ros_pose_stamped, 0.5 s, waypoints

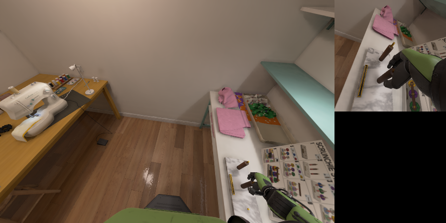R 281 -437 868, 0 1 -100, 89 -46 0, 39, tips 15 20 124, 24 74 125, 6 74 125, -10 40 66. Base. Head 5 48. Camera 128 6 1584, 67 6 -74, 9 -100 0
pose: {position: {x: 0.2815, y: -0.4365, z: 0.8676}, orientation: {x: -0.855, y: -0.519, z: -0.001, w: 0.004}}
gripper: {position: 0.0389}
thumb: {thumb_x: 0.0149, thumb_y: 0.0198, thumb_z: 0.1243}
index: {index_x: 0.0239, index_y: 0.0735, index_z: 0.1253}
middle: {middle_x: 0.0059, middle_y: 0.0739, middle_z: 0.1254}
ring: {ring_x: -0.0098, ring_y: 0.0398, ring_z: 0.0659}
base: {forward: 0.0000, left: 0.0000, turn_left: 0.000}
head: {pan: 0.086, tilt: 0.837}

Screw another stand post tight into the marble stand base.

pose: {position: {x: 0.2809, y: -0.4372, z: 0.8673}, orientation: {x: -0.688, y: -0.725, z: -0.005, w: -0.003}}
gripper: {position: 0.0393}
thumb: {thumb_x: 0.0145, thumb_y: 0.0200, thumb_z: 0.1239}
index: {index_x: 0.0240, index_y: 0.0736, index_z: 0.1253}
middle: {middle_x: 0.0060, middle_y: 0.0740, middle_z: 0.1253}
ring: {ring_x: -0.0098, ring_y: 0.0398, ring_z: 0.0660}
base: {forward: -0.0001, left: 0.0000, turn_left: 0.000}
head: {pan: 0.087, tilt: 0.840}
